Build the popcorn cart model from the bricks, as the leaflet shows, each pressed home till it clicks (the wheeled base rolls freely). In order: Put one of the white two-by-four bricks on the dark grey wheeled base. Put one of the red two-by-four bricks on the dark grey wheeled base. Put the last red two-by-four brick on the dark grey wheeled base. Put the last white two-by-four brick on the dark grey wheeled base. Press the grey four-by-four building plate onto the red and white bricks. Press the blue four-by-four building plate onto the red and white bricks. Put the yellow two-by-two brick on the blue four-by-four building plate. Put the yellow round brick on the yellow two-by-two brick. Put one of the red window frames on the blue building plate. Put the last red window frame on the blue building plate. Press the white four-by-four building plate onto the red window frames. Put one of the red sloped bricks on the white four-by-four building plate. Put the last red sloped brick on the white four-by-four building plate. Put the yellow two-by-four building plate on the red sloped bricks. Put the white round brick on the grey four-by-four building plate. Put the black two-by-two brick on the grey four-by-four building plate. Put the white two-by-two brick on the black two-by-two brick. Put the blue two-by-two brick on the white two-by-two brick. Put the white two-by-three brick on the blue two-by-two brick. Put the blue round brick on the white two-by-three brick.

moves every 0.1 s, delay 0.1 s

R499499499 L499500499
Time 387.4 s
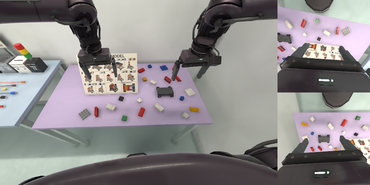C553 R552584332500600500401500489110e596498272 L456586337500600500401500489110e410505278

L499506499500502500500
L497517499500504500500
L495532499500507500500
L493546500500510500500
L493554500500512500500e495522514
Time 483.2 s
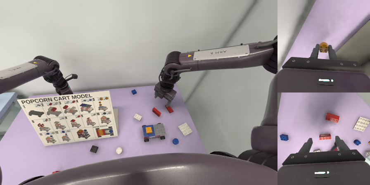C553 R536635337500600500569500428080e592533303 L387649350500600501562500422030e389550281

R528469534 L565493508499506500500
R524475529e498488497 L565493508499506499500
R518488521 L564493508500506499500
R511501512 L564494507500507500500
R505508504 L564494506500507500500
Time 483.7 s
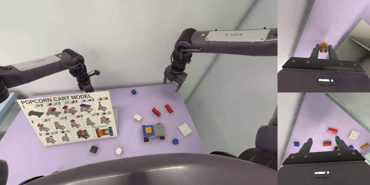C554 R548623352500600500569500428080e594527299 L421645355500600500553500415030e397548288

R502508501 L564493505500506500500
R500505499 L564493498500506500500
L563493489500507500500
L560493479501508499500e524492509
L556492471501508499500e522489507
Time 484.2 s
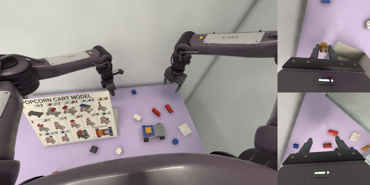C554 R549626353500600500569500428080e593528299 L456642353500600500541500409030e413547297

L550493462500507499500e514491504
L546493455500506499500e513490503
L542493451500506500500e515489503
L540494449499507500500e515492503
L539494448499507499500
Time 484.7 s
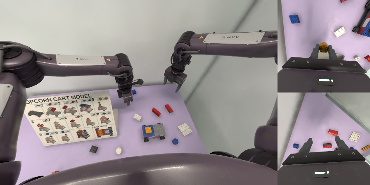C554 R549625353500600500569500428080e593528300 L483638331500600501529501404030e421540299

L538493449500506500500e523494504
L539494449500506500500e531489504
L538495450499506500500e534492503
L534496454499506500500e530500503
L528498461500505499500
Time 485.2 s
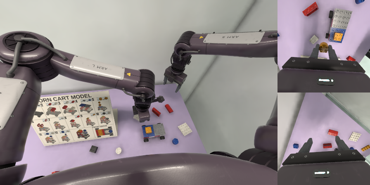C553 R549625353500600500569500428080e593528300 L504635304500600500517500402030e435536301

L520505472500503499500
L512511482500502500500
L505512492
L501510497
L499505499
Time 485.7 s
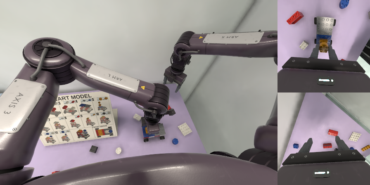C553 R548626353500600500569500428080e592528300 L512639293500600500513500401030e445540302

hold
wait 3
L499500499
R498499499 L498500500
L498500500
hold
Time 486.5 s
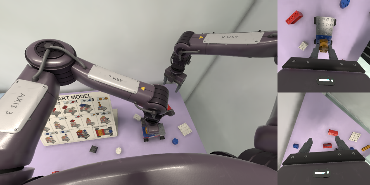C554 R548626353500600500569500428080e592528300 L512640293500600500513500401030e445541302

hold
hold
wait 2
L499503499
L498506499
L499506499
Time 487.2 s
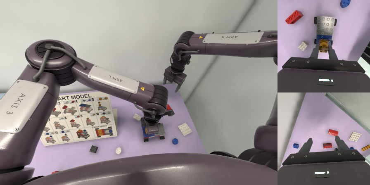C553 R548626353500600500569500428080e592528300 L512641293500600500513500401030e445541302

L500505499
L499504499
L499503498
L499503498
L499504499
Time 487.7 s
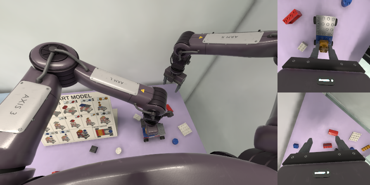C554 R548626353500600500569500428080e592528300 L512644293500600500513500401030e446543302

L499506499
L499507499
hold
R499499499 L498505499
hold
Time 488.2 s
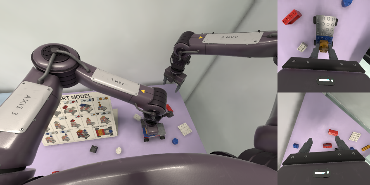C553 R548626353500600500569500428080e592528300 L512645294500600500513500401030e446544303

hold
hold
hold
L498502499
L498500499500500500512
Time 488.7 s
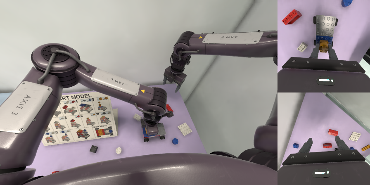C553 R548626353500600500569500428080e592528300 L512645294500600500513500401030e446544303

hold
hold
hold
hold
hold
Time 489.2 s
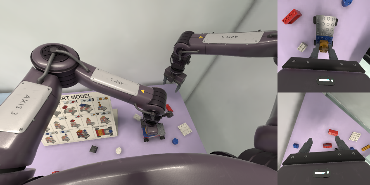C553 R548625353500600500569500428080e592528300 L512645294500600500513500401030e446543303

hold
hold
hold
hold
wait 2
R496490495 L497488498
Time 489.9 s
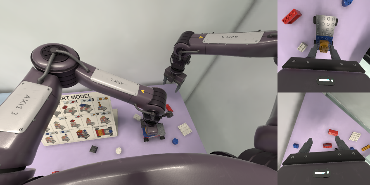C554 R548625353500600500569500428080e592528300 L512645294500600500513500401042e446544302

R492485489 L492476498
R482500477 L478467496
R474521467 L464464494e464465492
R470534463 L454467494e455463487
R470538463 L450472494e450474484
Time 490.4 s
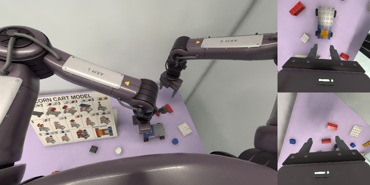C553 R540629343500600500569500428080e593529300 L500630292500600500513500401042e435534301

R474536467 L455477494e453484483
R479532472 L462483494
R486528480 L473495495
R492524489e489512508 L483506497
R497518496e494508505 L492510499
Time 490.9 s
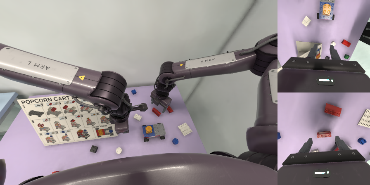C553 R529647328501600500569499428080e588538306 L481622290501600500513500401042e413525293

R499511498e496506503 L498509499
R500505499
hold
hold
hold
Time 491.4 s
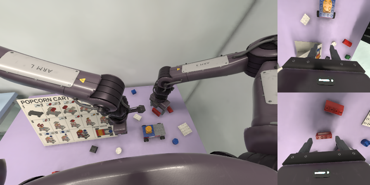C553 R528651328500600500569500428080e586540307 L479625290500600500513500401042e412527293

R500506499501499500500e501509501
R501513499e503517501
R501518499
R500518499 L500500499
R499515499
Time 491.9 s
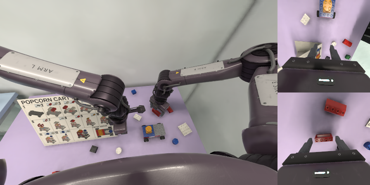C553 R528658328500600500570500429080e586546308 L479626290500600500513500401042e412527293

R500511499500500500500
R500506498
hold
hold
R499499500500500500470
hold
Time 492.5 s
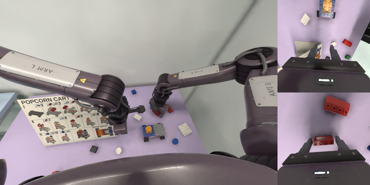C553 R528662328500600500570500429080e585549308 L479626290500600500513500401042e412527293

hold
hold
hold
hold
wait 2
R500487499500501500500
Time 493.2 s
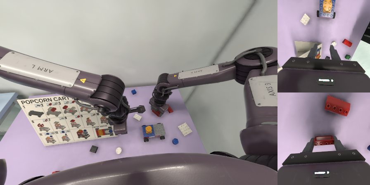C553 R528662328500600500570500429063e585549308 L479626290500600500513500401042e412527293

R501472499500504500500
R503457498500514500500
R506448497500526500500
R508449497500533500500e517480487
R508457497500535500500e511482489
